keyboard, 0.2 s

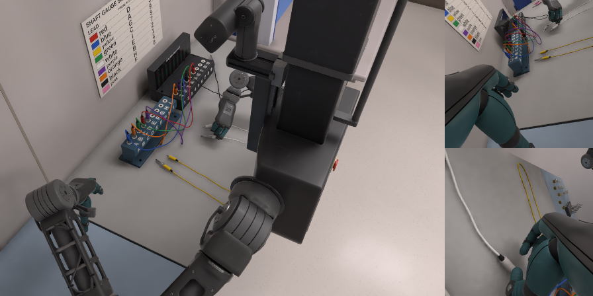R 15 1120 1040, -43 90 2, -6 -1 -100, 12, tips 18 28 107, 18 66 108, 7 43 74, -10 40 65. L -314 922 572, 0 100 0, -10 0 -100, 96, tips 15 12 123, 21 -106 124, 4 -106 125, -13 -107 122. Base. Camera 1148, 3 76 65, 100 -3 0

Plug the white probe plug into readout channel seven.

R> a8 r6 w10 k1 q5 j5 x1
